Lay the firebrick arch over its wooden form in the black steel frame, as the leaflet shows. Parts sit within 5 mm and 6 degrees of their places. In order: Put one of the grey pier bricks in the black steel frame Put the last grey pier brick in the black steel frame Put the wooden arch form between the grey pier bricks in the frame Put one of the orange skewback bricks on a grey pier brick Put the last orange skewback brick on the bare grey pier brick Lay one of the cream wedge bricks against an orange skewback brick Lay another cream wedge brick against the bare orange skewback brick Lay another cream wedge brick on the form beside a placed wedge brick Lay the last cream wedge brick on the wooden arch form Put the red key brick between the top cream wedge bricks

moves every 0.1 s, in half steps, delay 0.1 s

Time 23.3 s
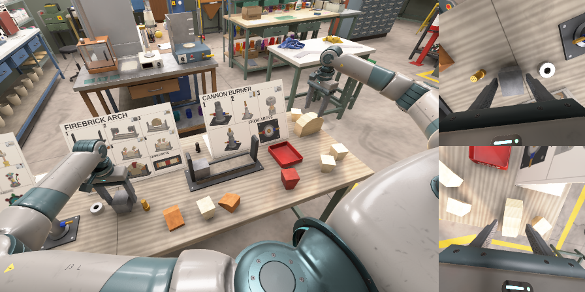C542 R614642462500600500460500592078e673593403 L402666356500600500400500492080e409586271

L502498498500500500460
L502498498500500500460
L502498498500500500460
L500498498500500500490
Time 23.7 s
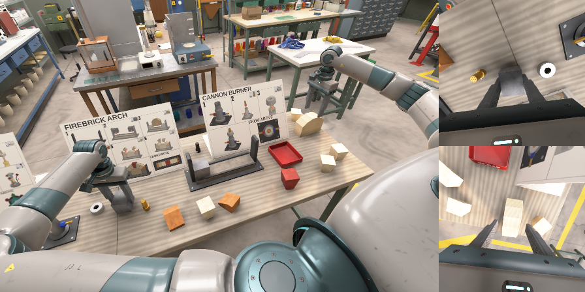C542 R614642462500600500460500592078e673593403 L402667356500600500400500492056e409586271

L500498498500500500490
L500498498500500500490
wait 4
L500476498
L502448498
L510410498502508500500
L526382496502518500500e496456496
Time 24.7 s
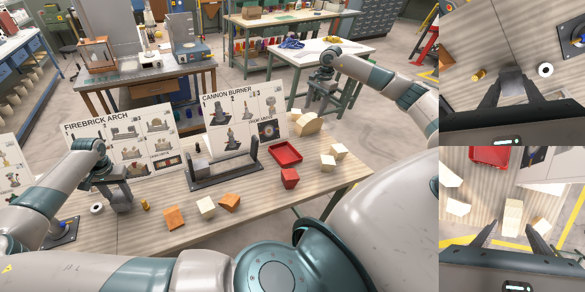C542 R614642462500600499460500592078e673593403 L402663356500600500400500492056e409586271

L556382492500528500500
L586396487500532500500
L614422485500534500500
L634442483500536500500
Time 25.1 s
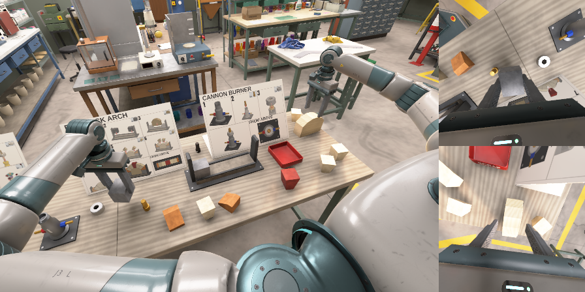C542 R614642462500600500460500592078e673594403 L413645355499600501400499508056e408579269

L646460481498536500500
L652472483498536498500
L654482483498536498500
L654488489500538498500
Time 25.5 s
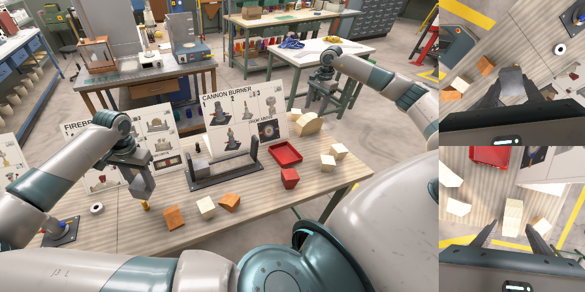C542 R614642462500600500460500592078e673594404 L436640352499600500404499528056e408578271

L656490497500538498500e509494572
L658492507500538498500e515492594
L656492521500538498500
L654494535500536498500
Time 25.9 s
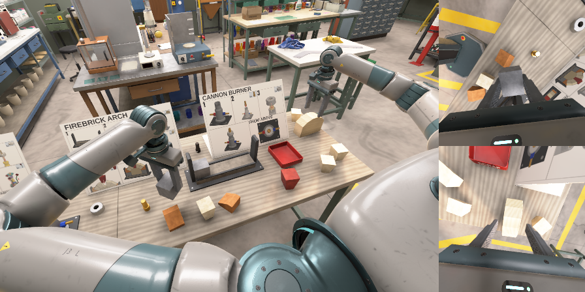C542 R614642462500600500460500592078e673593403 L457639352499600501410499545056e409577280

L646494551500536498500
L640494563500536498500
L631492577500536500500
L623490587500536500500e577498649
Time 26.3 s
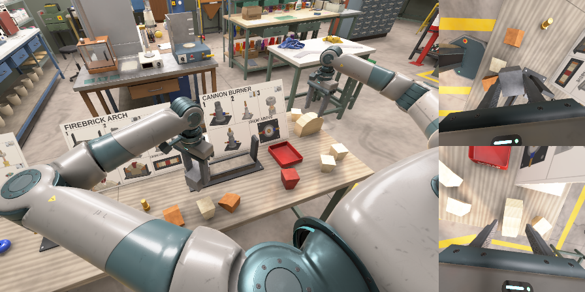C542 R614642462500600500460500592078e673593403 L480638361500600500421500561056e415577301

L615490599500538500500e585492641
L607492607500538500500e591494633
L601496613502536498500e595500623
L599502615502536498500e599504615
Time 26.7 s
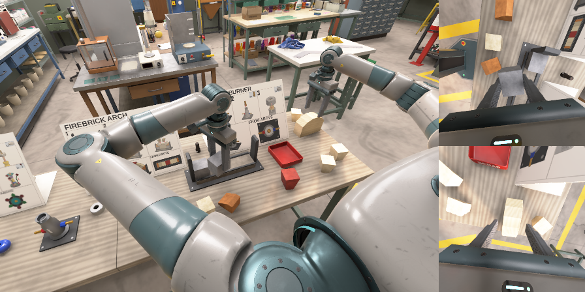C542 R614642462500600500460500592078e673593403 L498638377500600499435500576056e428576324

L597514615502536498500e601508605
L595528611502536500500
L585548597504534500500
L573564579504532500500
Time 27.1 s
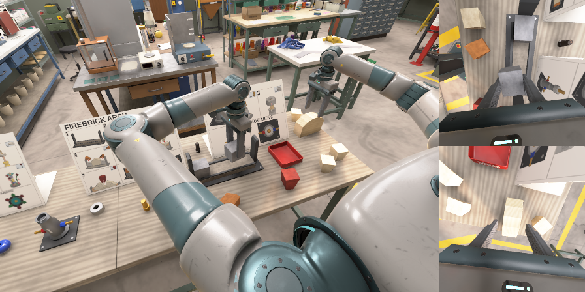C542 R614642462500600500460500592078e673593403 L513641395500600499452501588056e444577342

L554570552504528500500
L534564528502522500500
L516544512
hold
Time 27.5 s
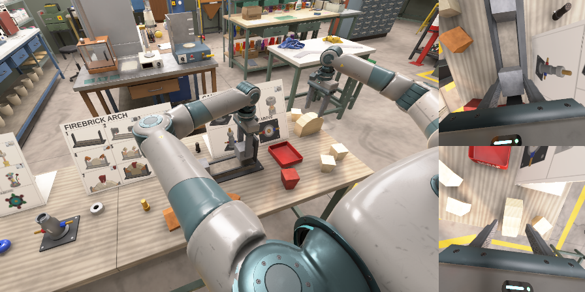C542 R614642462500600499460500592078e673593403 L522651404500600500465500594056e456583350

hold
hold
hold
hold
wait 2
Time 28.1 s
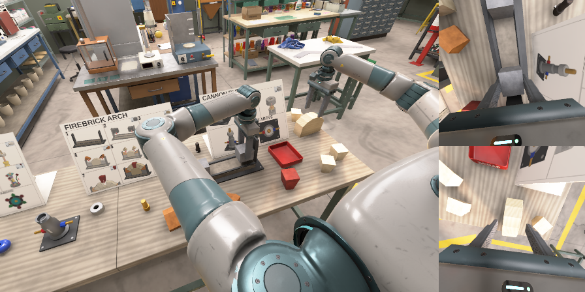C542 R614642462500600499460500592078e673593403 L523654405500600500467500594056e457585351

L498496496
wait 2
R498512494 L504506498
R496530494 L508518500502502500500
R496548494 L510524500
R498556496 L510522500
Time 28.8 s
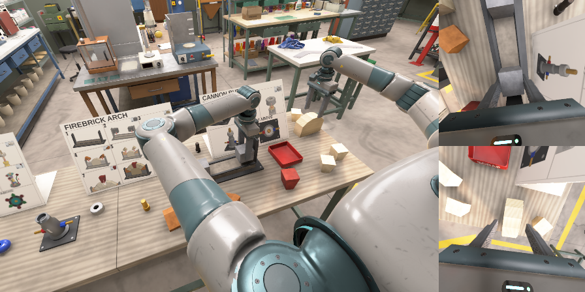C542 R614644462500600500460500592078e673594403 L523655405500600500467500594056e457586351

R498554496 L506516500
R498546496 L504512498
R498532496502500500500
L500502496
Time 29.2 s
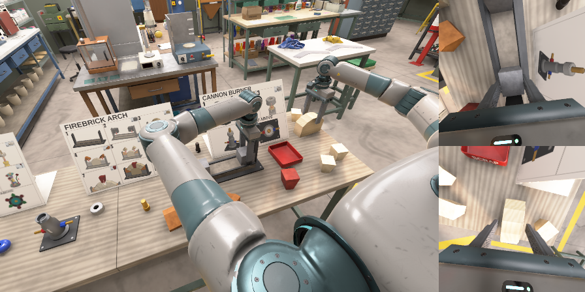C542 R614653462500600499460501592078e673598402 L524659405500600500467499595056e458588351

L500500496500500498500
hold
hold
R500498496500500500460
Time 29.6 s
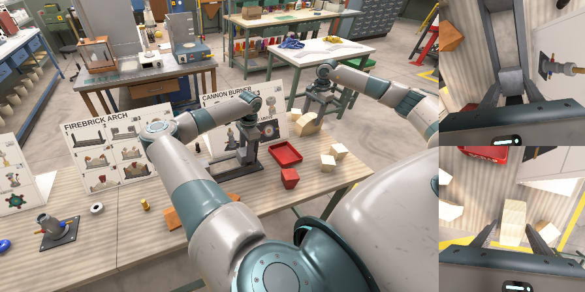C542 R614655462500600500460500592078e674599402 L524659405500600500467500595056e458588351

R500498496500500500460
R500498496500500500460
R498498496500500500490
R498498496500500500490
R498498496500500500490
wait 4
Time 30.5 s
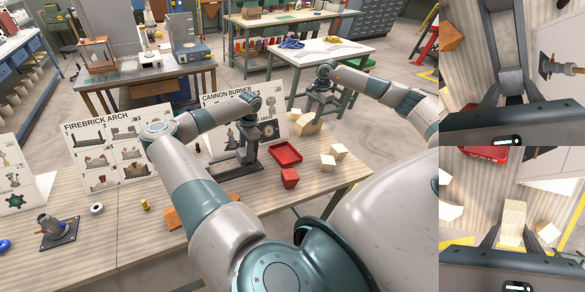C542 R614655462500600500460500592054e674599402 L524659405500600500467500595056e458588351

L500496498500500500500
hold
R500498498
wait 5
R500476498 L500500496500500500524
R500452498 L500498496
R494418496 L498482496
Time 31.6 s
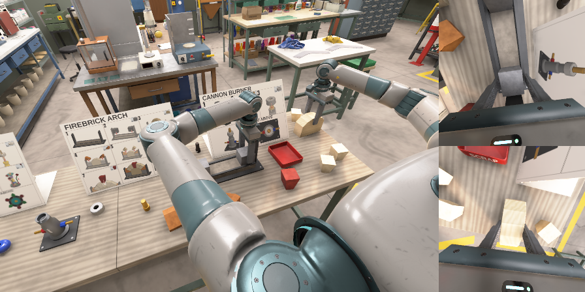C542 R614655462500600500460500592054e674599402 L524659405500600500467500595080e458588351

R484394490e488448516 L498460496
R468382482e484426520 L494434494502506498500
R454384472500502500500e478418522 L490420488502512498500
R434392460e472416522 L476420476500522500500
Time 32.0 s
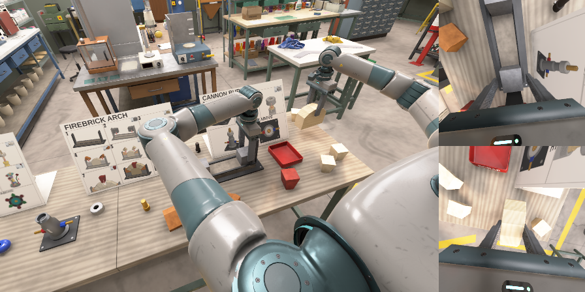C542 R611639461500600500460500592054e673592404 L524653405500600500469500595080e458586351

R418402449500502502500e466418522 L458430462500530500500
R402412439e456426524 L440448444498538500500e468478480
R391420433500502502500e446430524 L425462431500542500500e424482443
R383432429498502502500e438440524 L413476419500546500500
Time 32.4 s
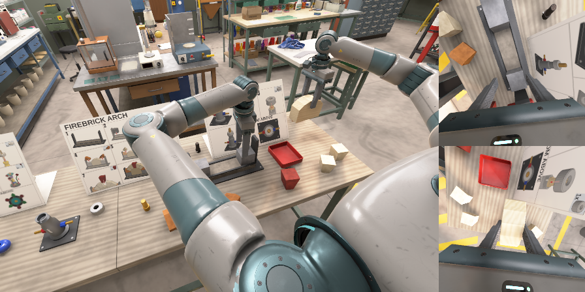C542 R596623452499600500461500592054e667576408 L516642398500600500488500599080e449579346

R381444427498502502500e426450525 L407486415500548498500
R377452425498502502500e418460525 L407496411500550500500
R375460423e416452521 L407504411498550500500
R373466423500502504500e412454519 L409508411498550500500
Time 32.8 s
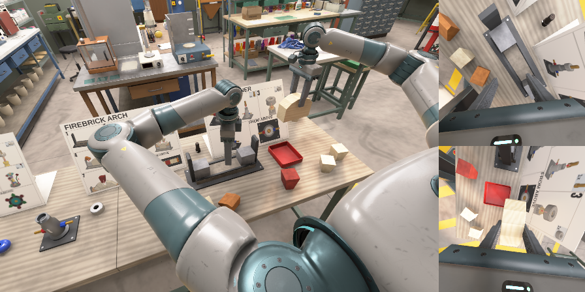C542 R577616441499600499462500593054e655568411 L501641385500600501515499599080e434578332

R373470421e408460517 L407512411498548500500
R373474421500502504500e396472517 L407514411498548500500
R371476423e390480515 L407518411500548500500
R371478425498502502500e386484511 L407520411500550500500
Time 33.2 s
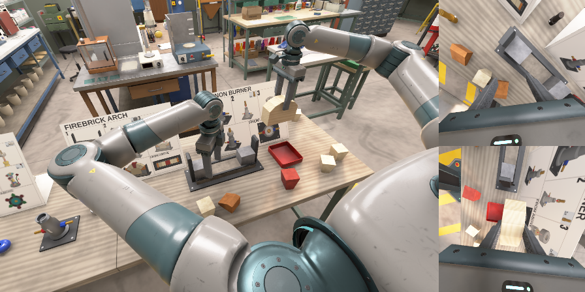C542 R559612430497600499463500593054e645563413 L488643373501600500538499593080e425579319

R371482425498502502500e380486507 L407520413500550500500
R371488423e382486501 L409522413500550502500
R373492423500502504500 L411522413498550502500
R373498423 L411526413498548502500
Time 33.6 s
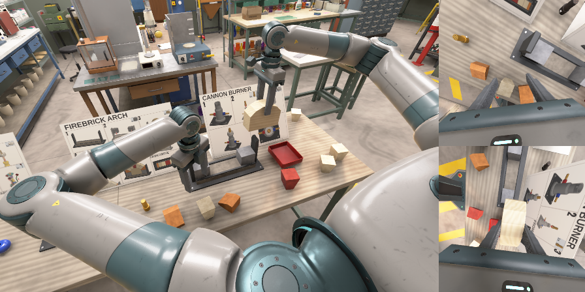C542 R538610419497600498464500593054e626560415 L473646359501600501562499579080e415581300

R375502425500502504500 L411528415498548500500
R375512427 L413532419500548500500
R379524429498502504500 L419536423500546500500
R391536433 L438536440500540500500
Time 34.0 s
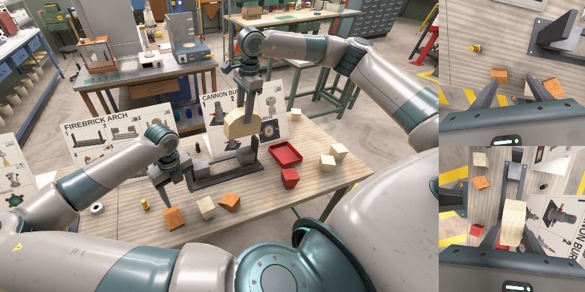C542 R515612406495600498465500594054e602559412 L457652345501600500582499557080e409583275

R406548443 L458536458500530502500
R430564455500502502500 L480524478500518502500
R454576470500502502500
R476576480
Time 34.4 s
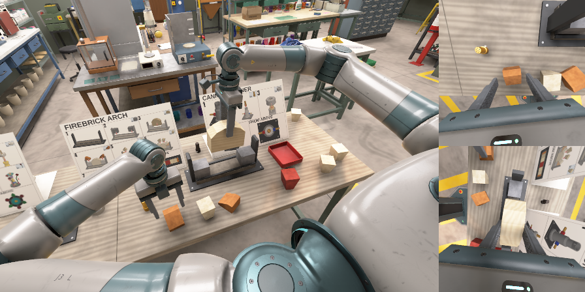C542 R502622398495600498466500594054e590564409 L452657340501600500589499546080e408584267

R490566490
R500544494
hold
hold
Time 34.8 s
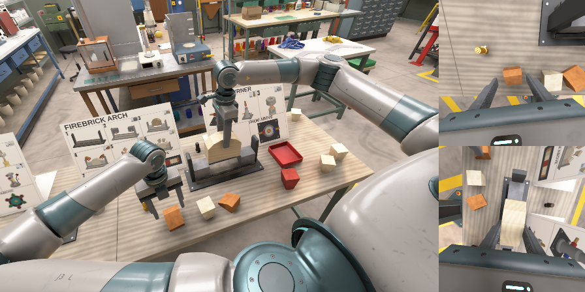C542 R500630397494600498467500594054e588569409 L452657340500600500589500545080e408584267

R502498498
L502498500
hold
R504500500500500502500 L504506500
R506508500 L508520502
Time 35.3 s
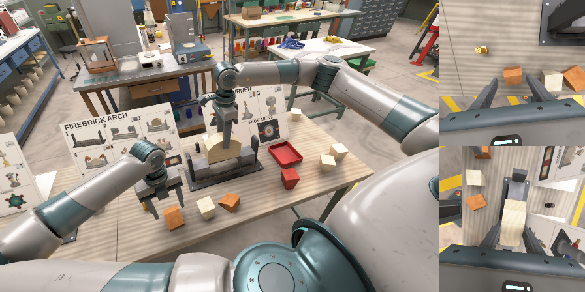C542 R500631397494600498467500594054e588570410 L452657340500600500589500546080e408584267

R508512500 L508538502
R508514500 L508550502
R508510500 L506554500e502516510
R510506500 L504550498
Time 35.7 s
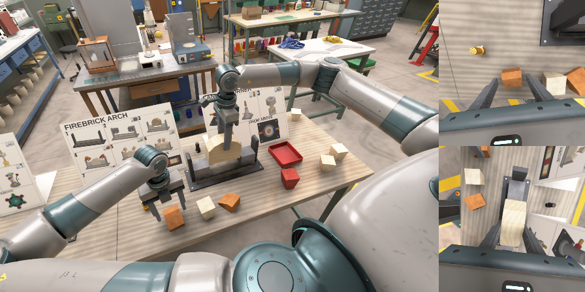C542 R501633397493600497467500594054e589571410 L452663340500600500589500546080e408586268

R510502500 L504538498
R508502500502500498500 L502522498
R504504500502500496500 L502510500500500500460
R502508498502500494500 L502502500500500500460
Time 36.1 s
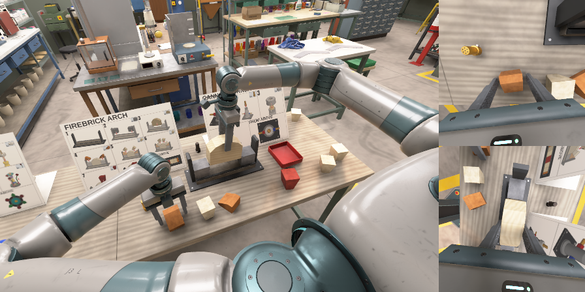C542 R502635397494600498467500594054e590572410 L452669340500600500589500546075e409588269

R498514498504500492500 L502500498500500500460
R496522496504500492500 L502500498500500500490
R496532496 L502500498500500500490
R496542496502500496500 L502500498500500500490
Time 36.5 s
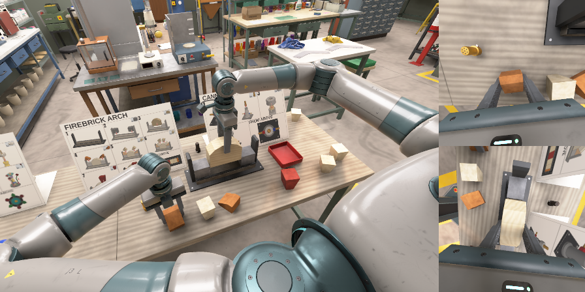C542 R501638397498600500467500594054e587573409 L452670340500600500589500546056e409589269

R498544498
R500542498
R502534498
R504528498
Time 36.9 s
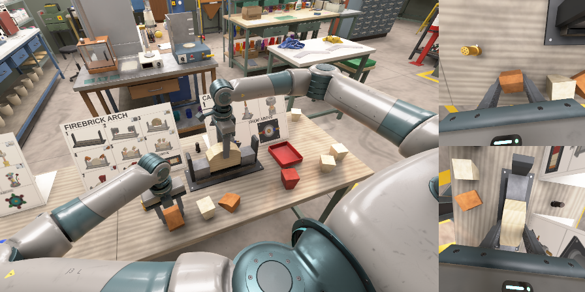C542 R500645397499600500467500594054e585576408 L452670340500600500589500546056e409589269

R504518498
hold
R502502500
hold
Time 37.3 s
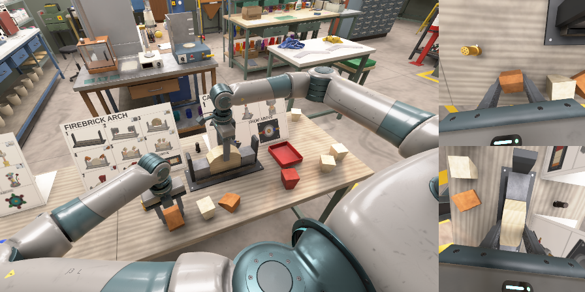C542 R500648397500600500467500594054e585579408 L452670340500600500589500546056e409589269

hold
R502496500
hold
hold
hold
R502496498500500500500
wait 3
R504496498500500500524 L502496498
R504500500 L502480498500498500500
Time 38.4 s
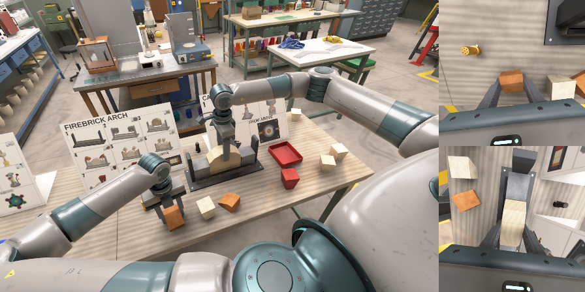C542 R500648397500600500467500594054e585579408 L452670340500600500589500545056e409589269

R504498500 L504458498500492500500
R504482500 L510428502500480502500
R504458498 L520408508500466502500
R508430500 L536400516500458502500
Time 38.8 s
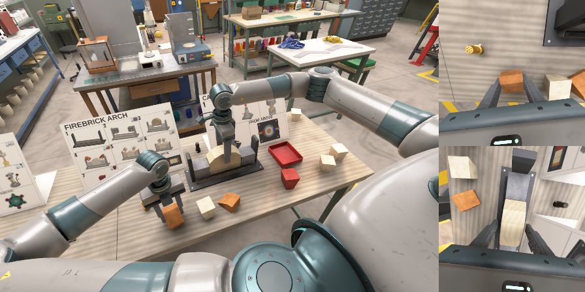C542 R500647397500600500467500594078e585577408 L453663340500600500586500551056e408586269

R516414500 L552402522500452500500
R534414502500502502505 L568414529500450500500
R554422504 L580424533500450500500
R584440507500504500500 L590438539500450500500
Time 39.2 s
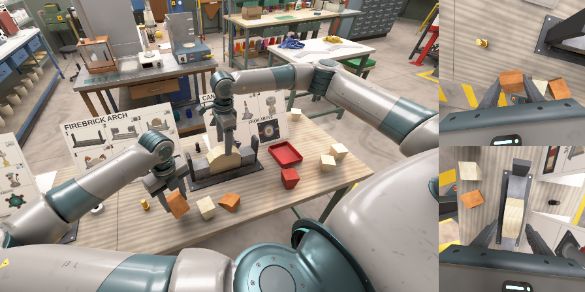C542 R503634397499600500467500594083e589570410 L460649344500600500570500572056e409582279

R608452511500504500497 L594444545500450500500e523474606
R628470513500506498500 L590450551500448500500e531472612
R640482515 L582448561500448500500e535472610
R646496515498506498500e586500513 L567450573500448500500e539472604
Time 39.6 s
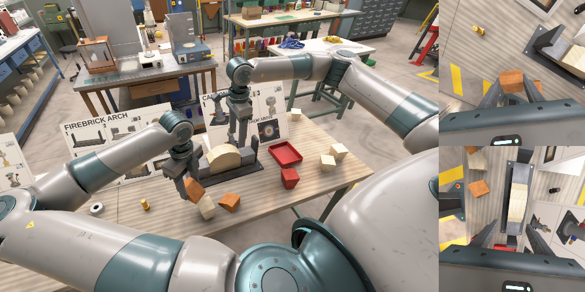C542 R516628399499600501469499595080e601567413 L473641350500600500551500586056e412579292

R648504515498506500500e638510513 L551448582500450498500
R648512515498506500500 L531448592500450500500
R650518515 L515448596500450500500
R648524515500504500500 L499452600502450500500
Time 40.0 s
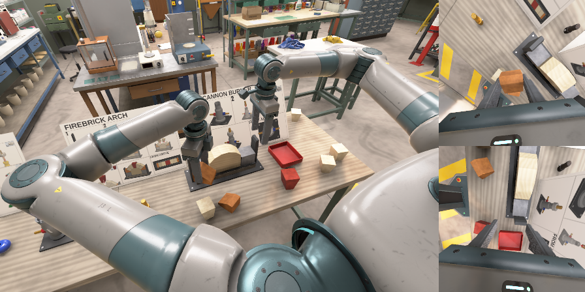C542 R539628402499600501472499596080e623568416 L481634363500600499524500597056e418574307

R646528515500504498500 L487462600502450500500
R644530515500506498500 L477482594502454500500
R642530515498506498500 L475504584502456500500
R642532515498506498500e642522459 L476534564502458502500e518514530
